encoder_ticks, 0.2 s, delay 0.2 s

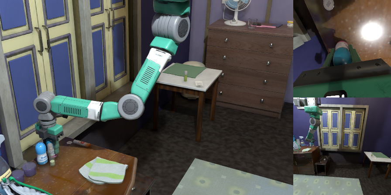R joints 12 32 59 80 -28 -97 -69, 334 -391 696, 0 0 -100, 0 100 0, 40. Torso joints 207. Base. Camera 1189 503 1470, -81 -42 -41, -46 89 0
2181,2418,2714,2954,1735,941,1260,40,207,0,0,2048

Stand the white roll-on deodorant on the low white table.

2177,2422,2706,2996,1730,898,1250,34,207,0,0,2048
